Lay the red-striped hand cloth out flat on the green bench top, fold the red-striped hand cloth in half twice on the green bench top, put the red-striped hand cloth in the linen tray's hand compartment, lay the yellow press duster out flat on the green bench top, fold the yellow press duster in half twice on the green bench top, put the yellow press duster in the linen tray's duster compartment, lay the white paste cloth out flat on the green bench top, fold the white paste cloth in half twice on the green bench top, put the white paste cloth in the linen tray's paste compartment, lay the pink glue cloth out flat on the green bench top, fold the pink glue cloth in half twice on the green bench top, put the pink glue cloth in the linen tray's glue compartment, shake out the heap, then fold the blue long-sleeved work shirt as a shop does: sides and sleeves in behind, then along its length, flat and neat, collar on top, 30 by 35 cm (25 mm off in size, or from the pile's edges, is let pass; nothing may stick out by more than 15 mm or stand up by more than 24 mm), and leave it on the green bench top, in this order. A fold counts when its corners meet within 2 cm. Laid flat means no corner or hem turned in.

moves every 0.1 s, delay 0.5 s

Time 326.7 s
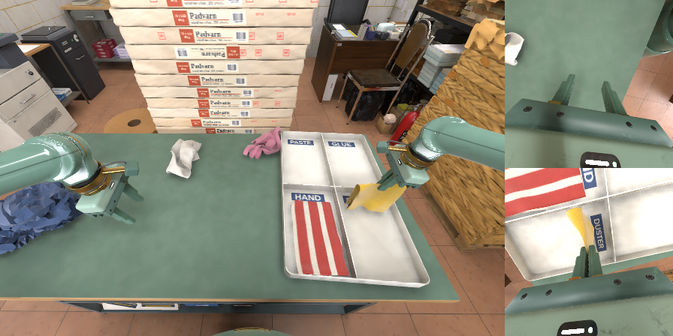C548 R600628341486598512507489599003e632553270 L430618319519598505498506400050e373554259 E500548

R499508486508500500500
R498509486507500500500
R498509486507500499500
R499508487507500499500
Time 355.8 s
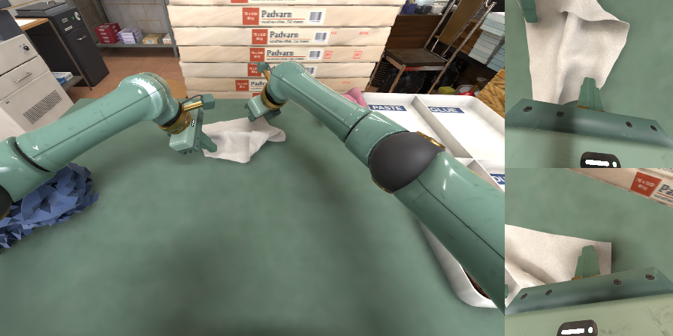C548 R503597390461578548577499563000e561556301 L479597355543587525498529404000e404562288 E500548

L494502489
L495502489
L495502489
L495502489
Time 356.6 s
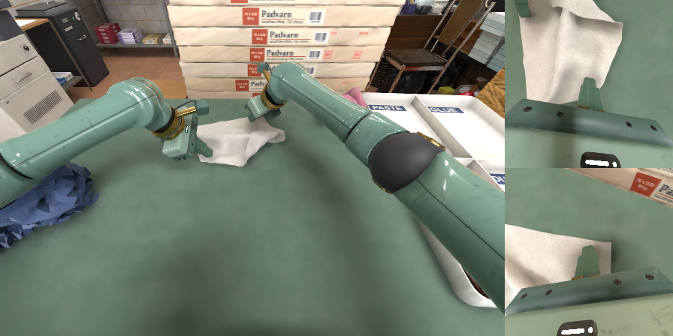C548 R503597390461578548577499563000e561556301 L476597349543587526498529404000e399562285 E500548

L495502489
L495502489
L496502489
L497502488
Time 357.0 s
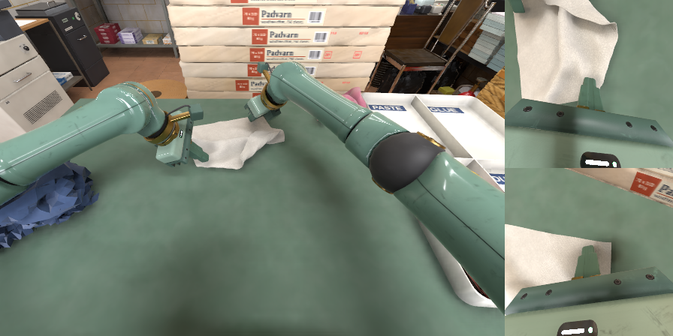C548 R503597390461578548577499563000e561556301 L474597345543586526498529404000e395562282 E500548

L496501488
L496501488
L496501489
L496501489
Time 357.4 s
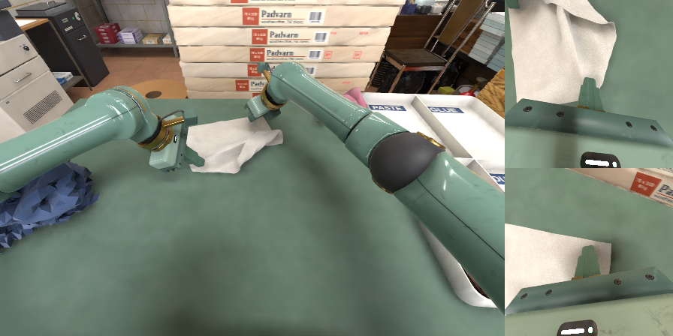C548 R503597390461578548577499563000e561556301 L472597341543587526498529404000e393561280 E500548

L497501490
L498501493
hold
hold
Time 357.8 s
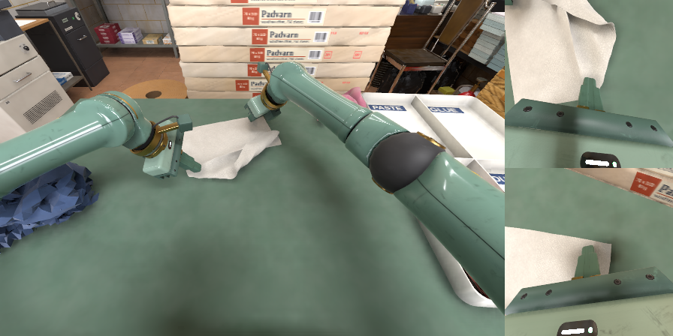C548 R503597390461578548577499563000e561556301 L471597337543587525498529404000e390561277 E500548

hold
L500500500500501500500
L500495501499503499500
L501488501497505498500
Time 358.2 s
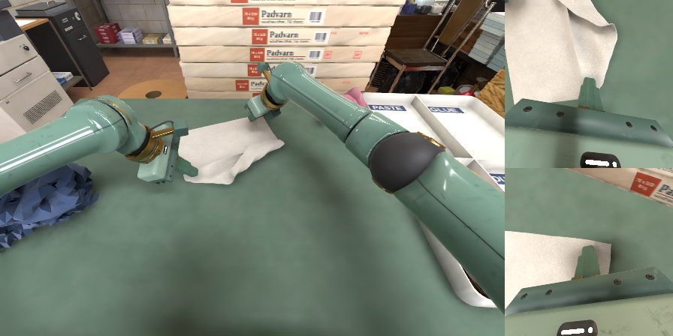C548 R503597390461578548577499563000e561556301 L469597334543587525498529404000e388561275 E500548

L501484501496506497500
L502484502496507497500
L507489507495509496500
L513494512493512495500
L515496515492513495500
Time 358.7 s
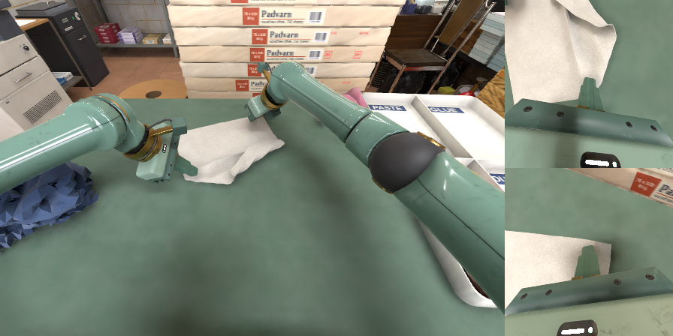C548 R503597390461578548577499563000e561556301 L470596334545586523495528404000e388560275 E500548

L515496515493513495500
L515496515493513494500
L515495515493513494500
L515494515493512495500
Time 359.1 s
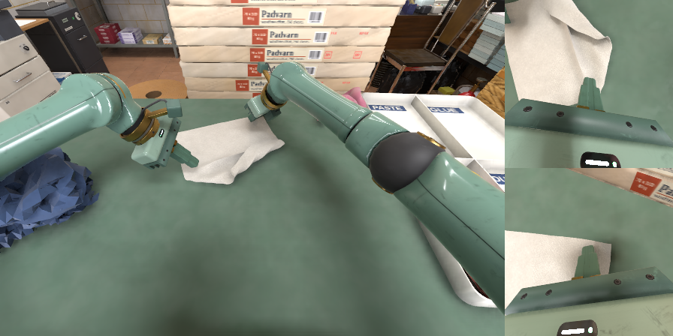C548 R503597390461578548577499563000e561556301 L473591337552585508483520404000e392558280 E500548

L515495512493511495500
L509497507496507497500
L503499503
hold
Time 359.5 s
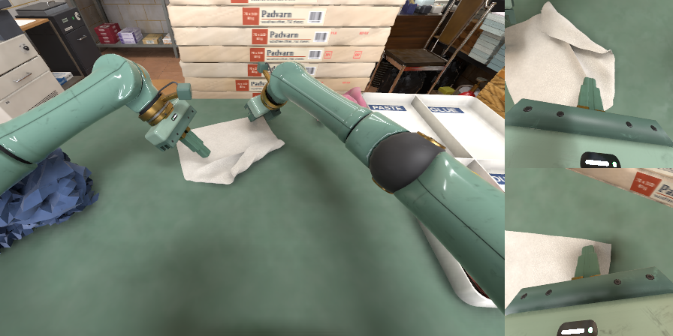C548 R503597390461578548577499563000e561556301 L479589343559580488465512407000e404558289 E500548

L500500500500500500500
hold
hold
hold
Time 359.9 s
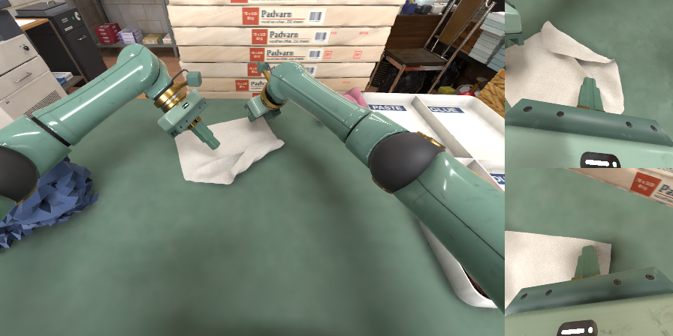C548 R503597390461578548577500563000e561556301 L483588346561576476455507411000e413557295 E500548

R504491498 L506504506500500503520
R507480496 L512507513500501507540
R510474495 L516508516500501508500
R511476493 L514508515501501508508
R518480489500496498500e527493500 L509507509501501506500
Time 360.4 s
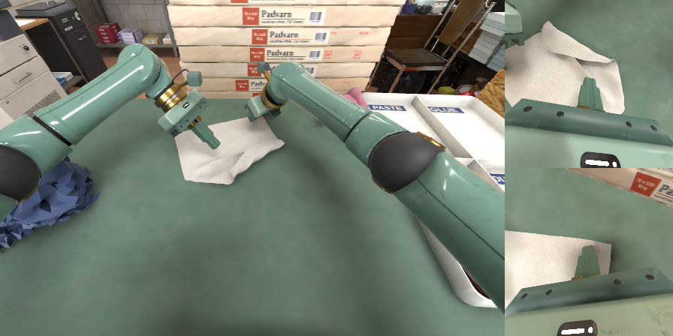C548 R503597390461578548577499563000e561556301 L484588347561576476455507411000e414556295 E500548

R525484485501491496500 L505505502501500504505
R529487482501489495500 L503505499
R529489480501488495500 L503504498500500502506
R529489480501488494500 L503504498500500502500
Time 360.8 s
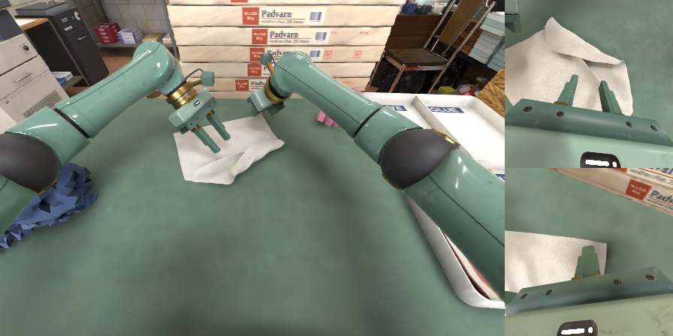C548 R505591389461579548577499563000e565555301 L487590351555580475454503411040e422554298 E500548

R530488481501489494500 L503504498500500502505
R530488482501489494500 L502504498500500502500
R530489481500488495500 L502504498500500503505
R531489481500488495500 L503504498
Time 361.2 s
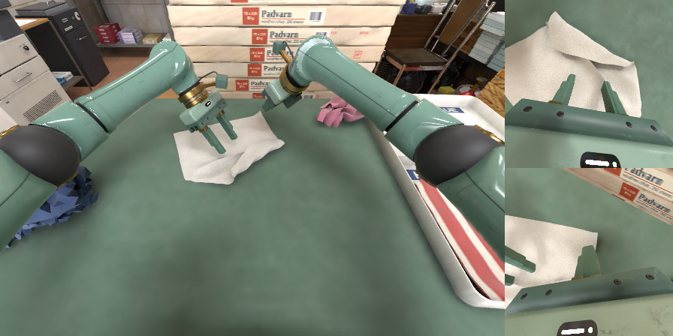C548 R515583383460580546571495571000e579553301 L490593353549583475453501412050e429553300 E500548

R531490481501488494500 L503503498500501502500
R529493482501487493500 L503503498
R528496483501487493500 L504501498
R528497483501486493500 L504501497
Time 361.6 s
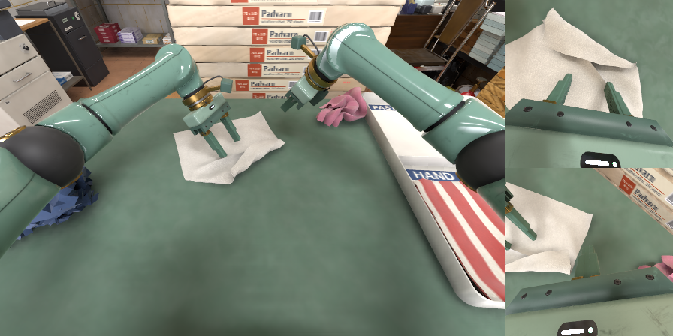C548 R527579375460582541558488581000e592552297 L491595353547585474453499412061e430553300 E500548

R528498483501486493500 L504500497
R528497483501486493500 L504500497
R529497483502486493500 L504500497
R530497483502485493500 L504500497
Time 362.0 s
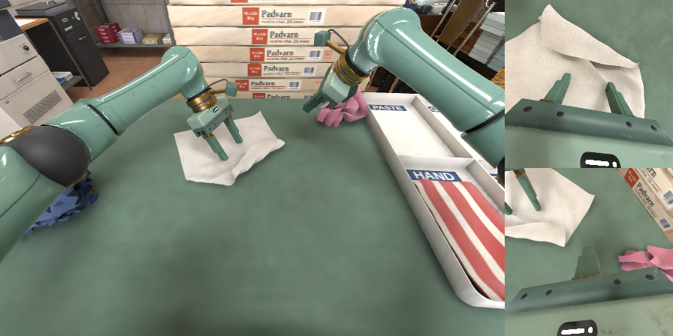C548 R540575367461585535541482589000e602551293 L493597352544586474452498412066e432553301 E500548

R528498485501486494500 L503500498
R517499491500492496500 L502500498
R506500496
hold
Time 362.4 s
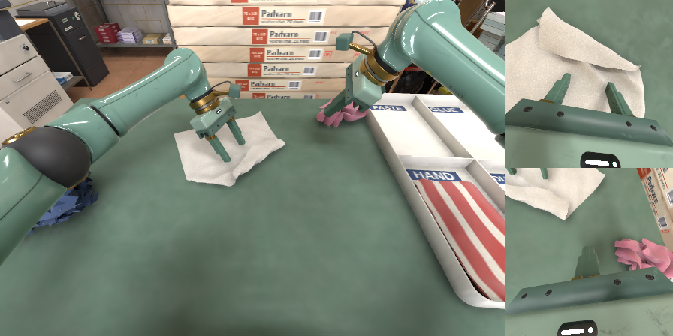C548 R552574360463588530521477595000e610550288 L495597351544586474452498412066e432554301 E500548

hold
R500499500 L504499498
L507500496
L508500495
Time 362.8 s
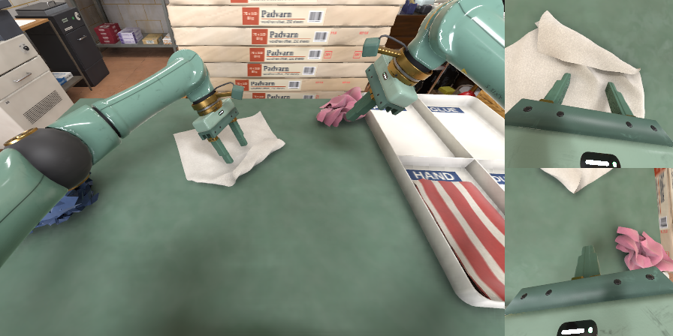C548 R563573355465590526502473596000e616549283 L496597350544586474452498412066e432554301 E500548

L508500495e500498500
L508499495
L508498496
L508499496
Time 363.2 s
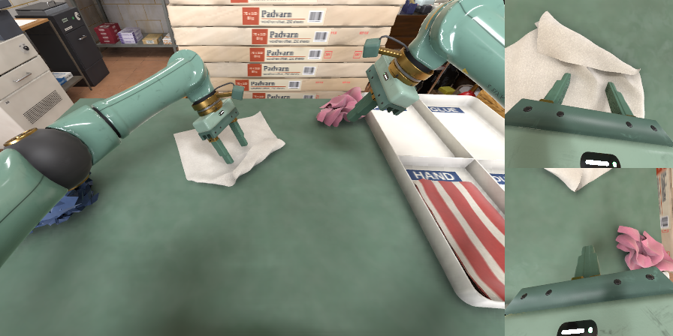C548 R563573354466590525502474596000e616549283 L496597350544586474452498412066e432554301 E500548

L508499495
L509497495499500496500
L509493495497500493500
L508491495496500492500
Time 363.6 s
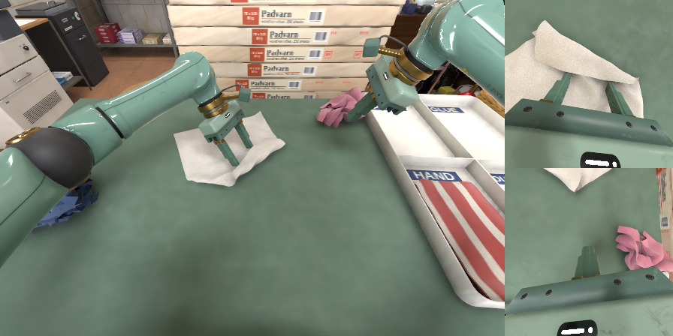C548 R563573354466590525502474597000e616549283 L500598348544586474452498412066e433554301 E500548

L508491495496500492500
L506494497497500495500
hold
hold
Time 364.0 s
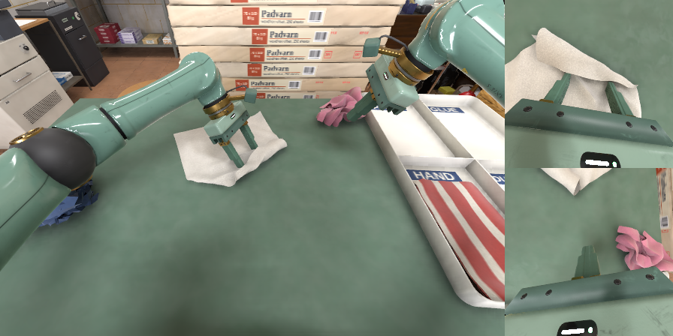C548 R563573354466590525502474596000e616549283 L504597347546585474452498412066e433555301 E500548

hold
hold
hold
hold
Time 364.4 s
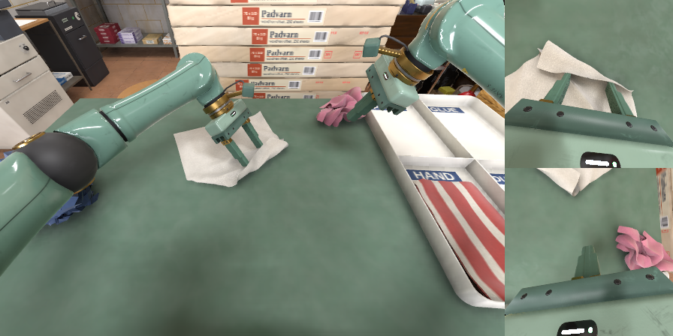C548 R563573354466590525502474597000e616549283 L507594345554578469452498412066e434556301 E500548

L504499497
L508498494
L511497493
L511496494
L510496495
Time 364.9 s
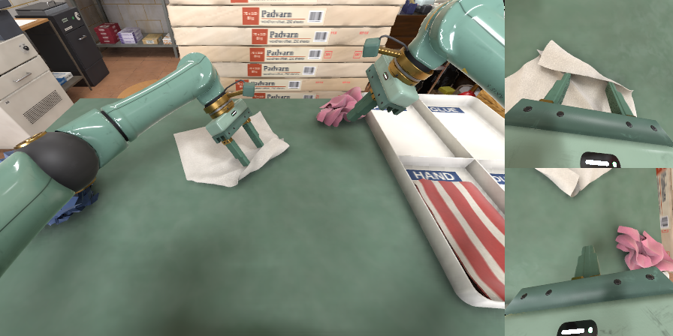C548 R563573354466590525502474597000e616549283 L507594345554578469452498412066e434556301 E500548

L510497495
L511498494
L512499493
L512500493
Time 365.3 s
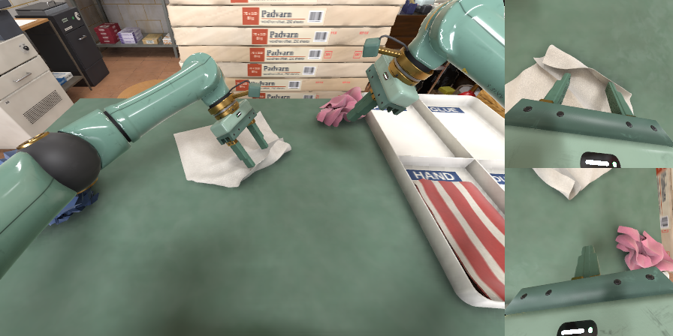C548 R563573354466590525502474597000e616549283 L511593343554578469452498412066e435556301 E500548

L512500494
L512501494
L512501493
L511502493501500502500
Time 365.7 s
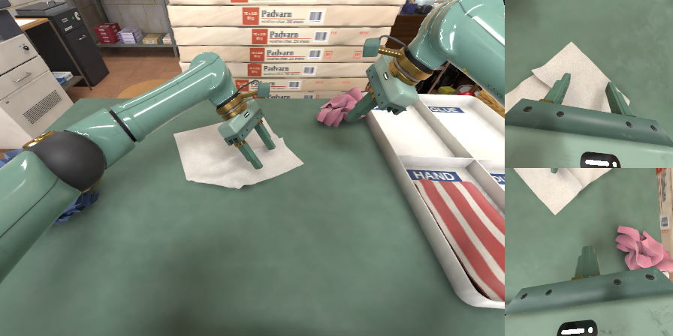C548 R563573354466590525502474597000e616549283 L515592341554578469452498412066e437556301 E500548

L510503493503500504500
L510502493503500505500
L511502493503500505500
L511502494503500506500
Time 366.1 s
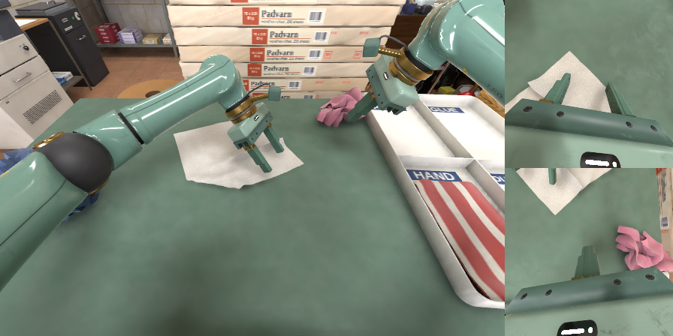C548 R563573354466590525502474597000e616549283 L520593339554578469452498412066e439557301 E500548

L511503494503500506500
L513502492
L516502491
L517501490
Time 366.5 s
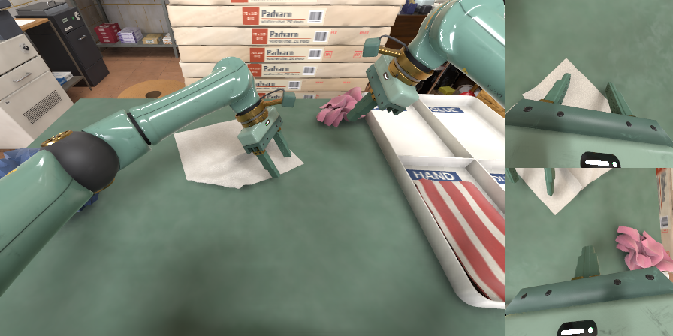C548 R563573354466590525502474597000e616549283 L525594335549583472452498412066e443556301 E500548

L517501490
L517501491
L516499492e511496500
L513491494
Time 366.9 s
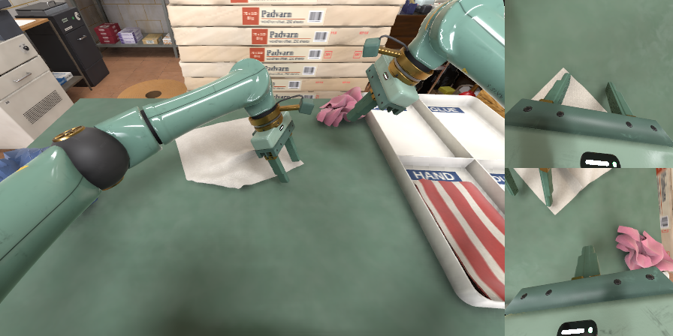C548 R563573354466590525502474597000e616549283 L530596333544586474452498412066e446554301 E500548

L508481497
L505477498
L504478498
L502486498
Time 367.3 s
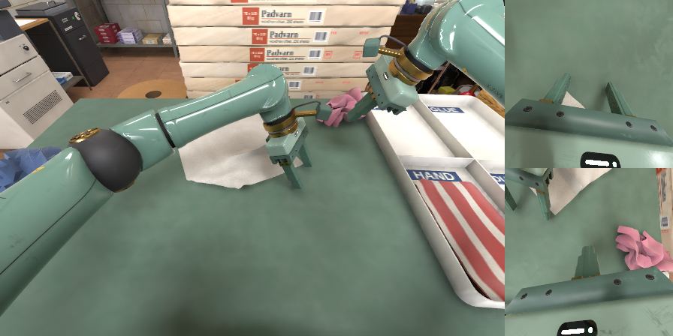C548 R563573354466590525502474597000e616549283 L538596329544586474452498412066e452554301 E500548

hold
hold
hold
R496500499501499500500 L482497507503497500491
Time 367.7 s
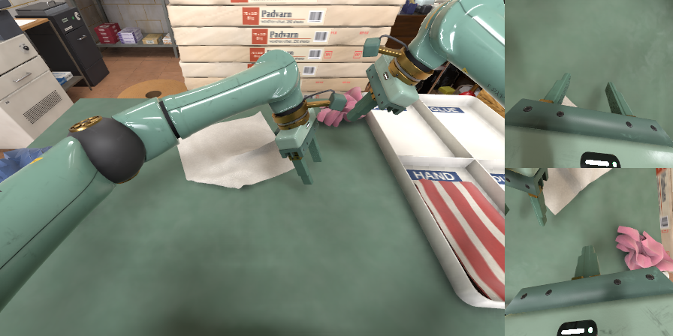C548 R563573354466590525502474596000e616549283 L541589328544586474452498412066e454550302 E500548

R492500499 L465494514507493500482
R489500499502500501500 L456493517508492499500
R490501500502500501500 L456493517508492499490
R492501500502500501500 L456493517508492500500
R490501500 L456491516507493500491
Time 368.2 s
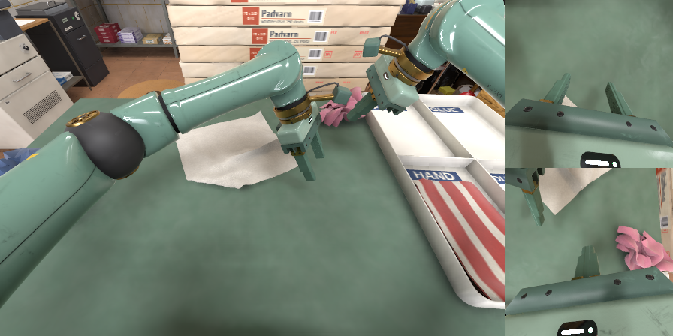C548 R563573354466590525502474596000e616549283 L541587328544586474452498412066e452549302 E500548

R490500499502500500500 L456491516507493500500
R491501499502499500500 L456492516508493500491
R492501499502499501500 L456493517508492500500
R490502499502500501500 L456493517507492500495
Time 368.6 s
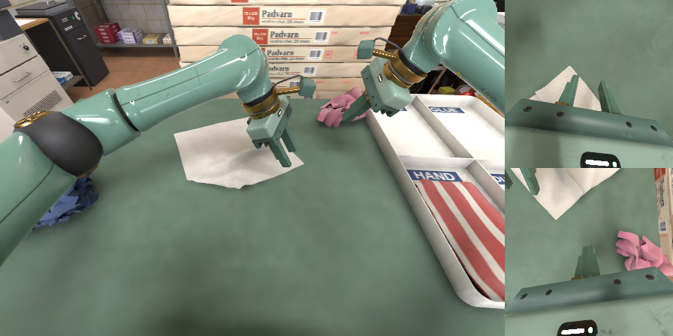C548 R559574355465589527501471596000e615550284 L522584336547588491464510407038e432548301 E500548

R480506496503500501500 L458499514507493500500
R470510493504499502500 L459505511507494500495
R465512492505499502500 L459508510506494500500e470505481
R465511492505499502500 L460508509506493500500
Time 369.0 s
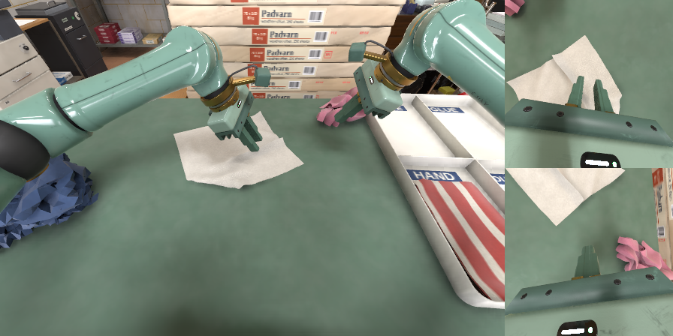C548 R555574355464589529501469595000e614551284 L503580343548588506474521406020e415548297 E500548

R465511492505499502500 L461508510507493500500
R465511492505499502500 L460508511507494499490
R465512492505499502500 L459506512506494499500
R467511492505500502500 L462505510506494500500
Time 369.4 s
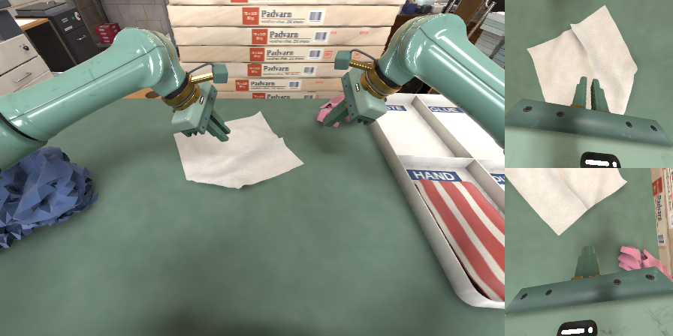C548 R547577353462587532501465594000e613554285 L487580348547586519483530406010e405550292 E500548

R479506494 L476503505504496500500
R493501497502500501500
hold
L501499500
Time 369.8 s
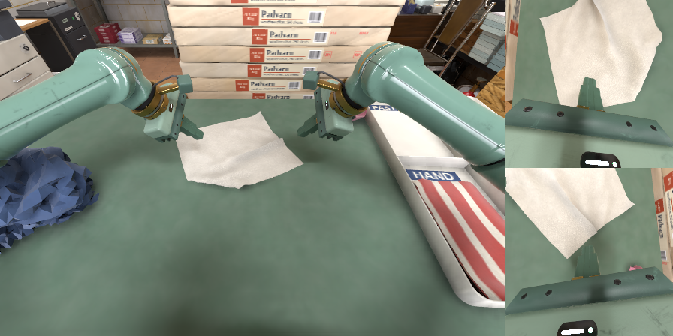C548 R532583350459583538501459591000e608559287 L470584353545584531492539408000e394553283 E500548

hold
R500500500 L500500500
hold
Re499496498 L500500499e501496499
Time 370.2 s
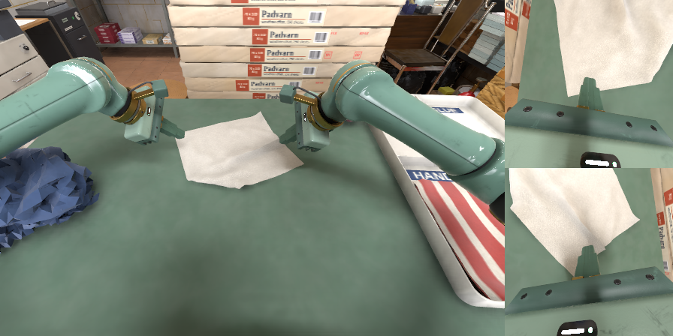C548 R523586348458580542502454589000e605563288 L459585356544581538497544410000e389554278 E500548

L500500499
R500500499e498494496 Le502494497
Re498494494 Le503493497
R500499500500500500500e497492493 Le503491496
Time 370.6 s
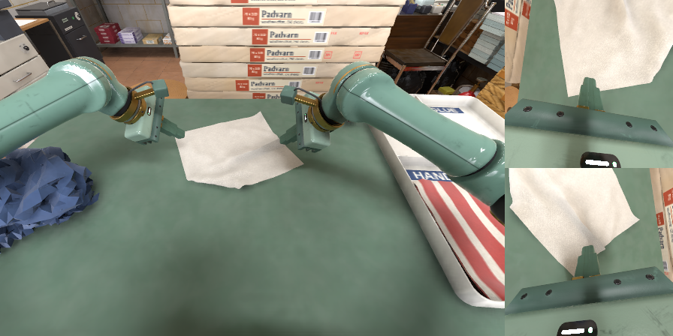C548 R523586348458580542502454589000e605563288 L459585356544582538497544410000e389554278 E500548

Re497493493 Le504492496
Re497492493 Le504492495
Re497491492 Le505491495
R500500499e496490491 L500501499e505489495
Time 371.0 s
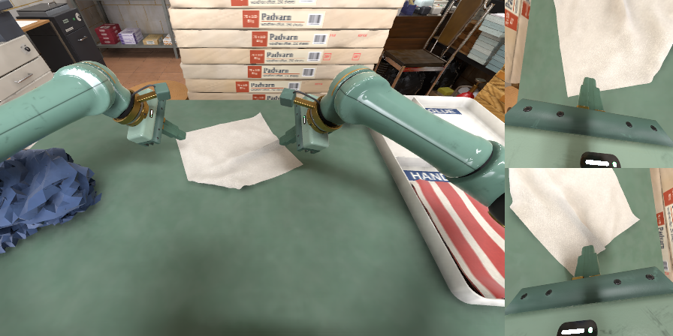C548 R523588349458580542502454589000e604564288 L459588357544582538497543410000e389555279 E500548

Re496489491 Le506488495
Re495488491 Le506489495
Re495488491 Le506488495
R500500499e495488491 Le507488495
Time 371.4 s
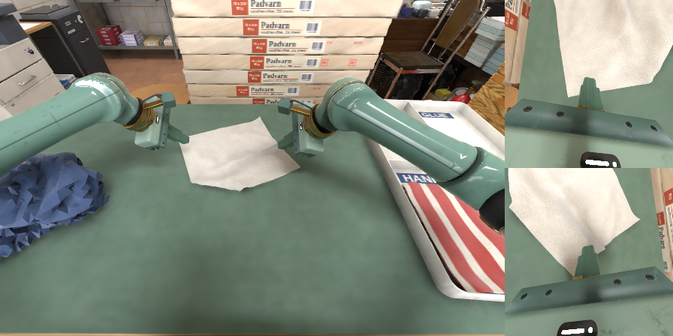C548 R523595353458580542501454589000e603567289 L459594361544582538497543410000e391557280 E500548

Re494488491 Le507488495
R500500499500500500500e494487491 Le507488495
Re494486492 Le508488495
Re494486492 Le508487496
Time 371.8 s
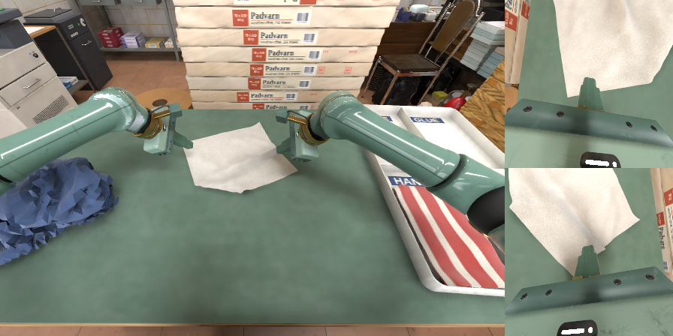C548 R523604357458580542501454589000e601570289 L459604365544582538497543410000e394561282 E500548

Re493486492 Le508487496
Re493486492 Le509488496
Re493486493 Le509488496
Re493486493 L500499499e509488496
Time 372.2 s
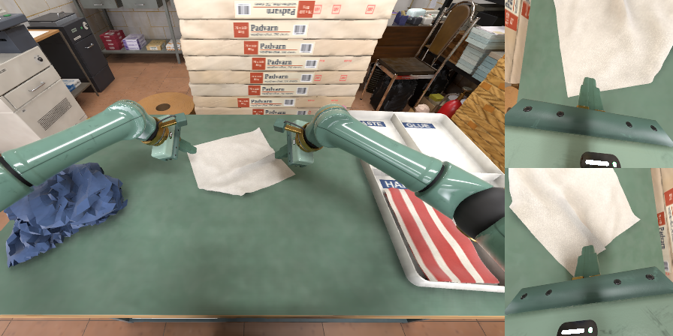C548 R523613361458580542501454589000e599574289 L459612369544582538497543410000e396565284 E500548

R501499500e492486493 Le509487497
Re491486494 Le510487497
Re492486494 L499498500e511488497
R500499499e491485494 Le511488497
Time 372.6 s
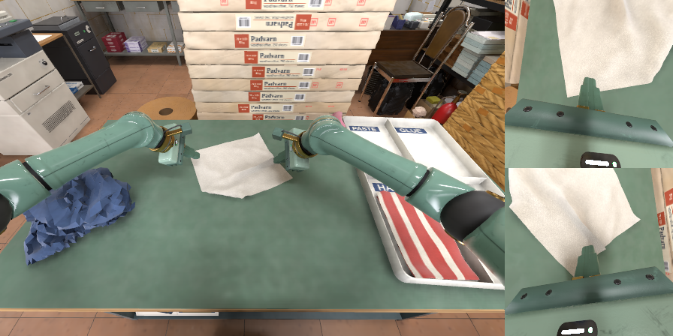C548 R523622365458580542501454589000e596577290 L459622373544582538497543410000e400569286 E500548

Re491485494 Le512487497
Re490485495 Le512488498
R500499499e492488496 Le511490498
Re494491497 L500499499e508492499
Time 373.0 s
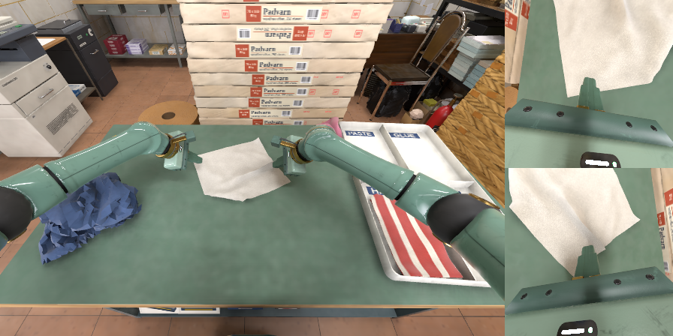C548 R523631368458580542501455589000e592580291 L459630376544582538497543410000e404573288 E500548

Re495492498 Le507493499
Re495493498 Le506494499
hold
R500498500e498497499 Le503497500
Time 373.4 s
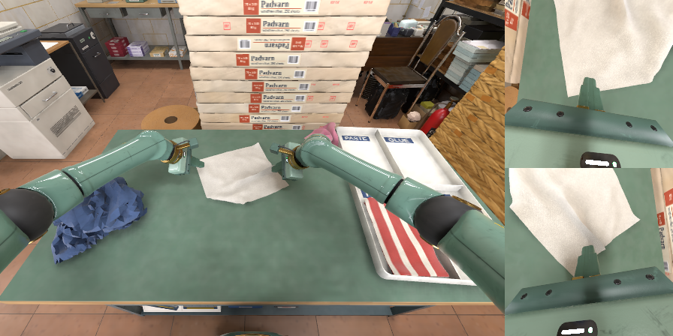C548 R523640371457580542501454589000e588583291 L459639379544581538497544410000e409576290 E500548

R500498500
hold
hold
hold
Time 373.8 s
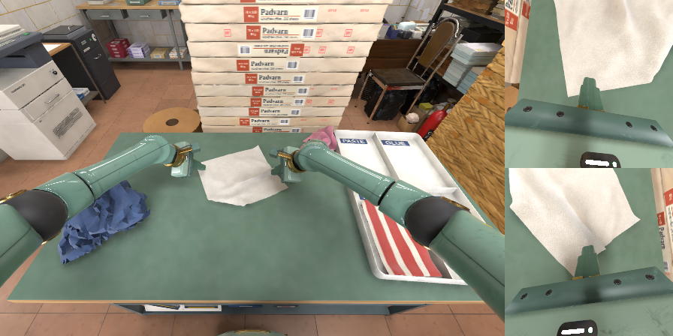C548 R523645372458580542501454589000e586584291 L459644380544582538497544410000e413578291 E500548

R501507503 L502507504
R502516506 L504516507
R502521506 L506520509500499500500
R502519506501500500500 L505518508
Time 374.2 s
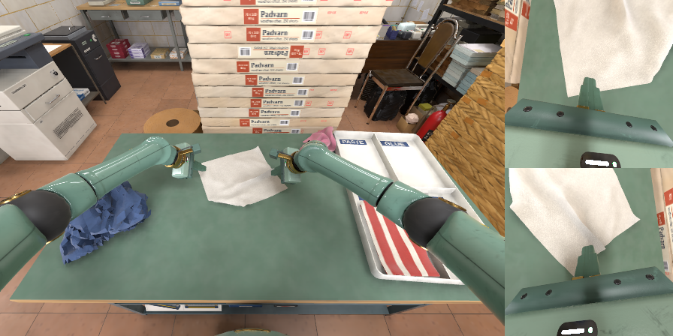C548 R523646372458580542501454589000e585585291 L459645380544582538497543410000e414579291 E500548

R501514503 L503514504
R501509500 L501509501
R500507499 L500506500
R500507500 L499506500
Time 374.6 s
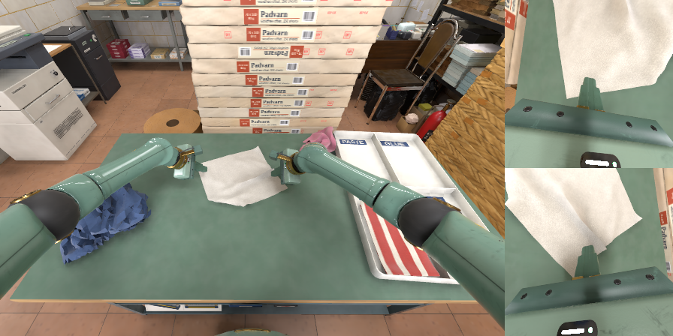C548 R524649374458580542501454589000e582585292 L460649382544582538497543410000e418580292 E500548

L500504500
hold
hold
R501502496 L500500497
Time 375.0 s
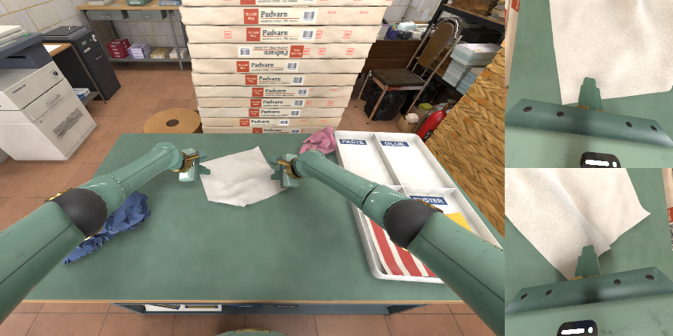C548 R524655375457580542501454589000e577587292 L462655384544581538498543410000e428582294 E500548

R501502492 L500500493
R501502490 L500500490
R502502489 L500500489
R502502486498499500500 L501500484499500500500
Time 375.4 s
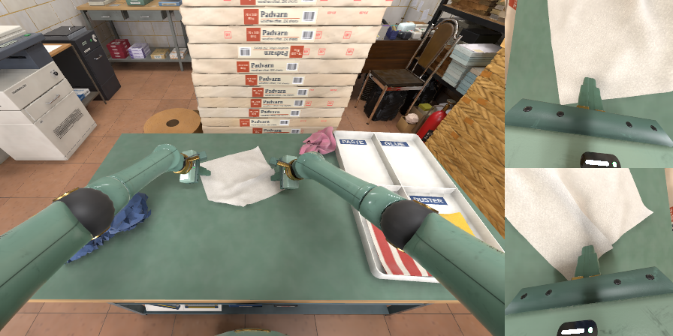C548 R524657376457580543501454589000e576587292 L461657384543581539498544410000e430582295 E500548

R503502481497499500500 L503500478498500500500
R503502478496500500500 L503500475497500500500
R503502478496500499500 L503500475496501500500
R503502479496500499500 L503501476496501500500
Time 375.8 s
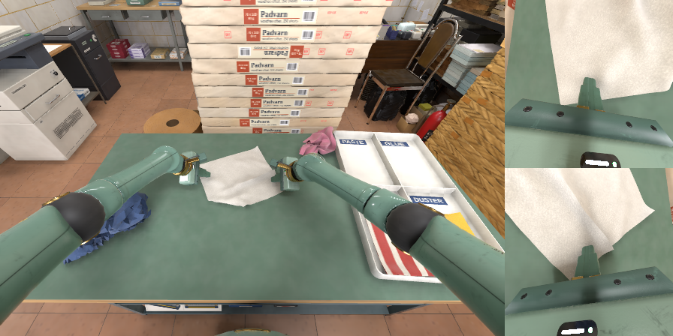C548 R524657373457580543502453588000e579588291 L461657382543582539498544410000e425583293 E500548

R504502479496500500500 L503501476497500499500e484497492
R503502478496500500500 L503501476497500499500
R503502477496500500500 L503500476496500500500
R503502477496499500500 L503500476496500500500
